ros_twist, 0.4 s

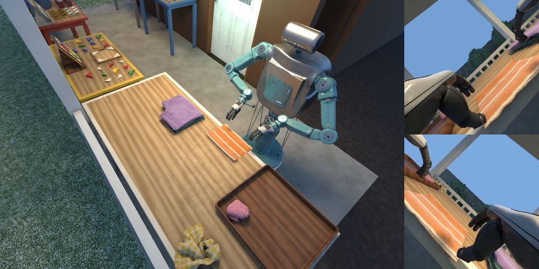R 436 -104 874, 57 10 -82, 81 15 57, 54, tips 15 12 125, 21 81 126, 4 82 126. L 437 129 873, 57 -9 -82, -81 14 -58, 54, tips 15 -12 124, 21 -81 125, 4 -81 125. Base. Camera 1275 599 1970, -40 -49 -77, -80 60 4

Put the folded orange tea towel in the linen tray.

right_twist: {linear: {x: -0.014, y: -0.006, z: -0.108}, angular: {x: 0.08, y: -0.38, z: -0.04}}
right_gripper: {position: 0.054}
right_thumb: {thumb_x: 0.000, thumb_y: 0.000, thumb_z: 0.000}
right_index: {index_x: 0.000, index_y: 0.000, index_z: 0.000}
right_middle: {middle_x: 0.000, middle_y: 0.000, middle_z: 0.000}
left_twist: {linear: {x: -0.012, y: 0.008, z: -0.109}, angular: {x: -0.07, y: -0.36, z: 0.04}}
left_gripper: {position: 0.054}
left_thumb: {thumb_x: 0.000, thumb_y: 0.000, thumb_z: 0.000}
left_index: {index_x: 0.000, index_y: 0.000, index_z: 0.000}
left_middle: {middle_x: 0.000, middle_y: 0.000, middle_z: 0.000}
cmd_vel: {linear: {x: 0.000, y: 0.000}, angular: {z: 0.000}}
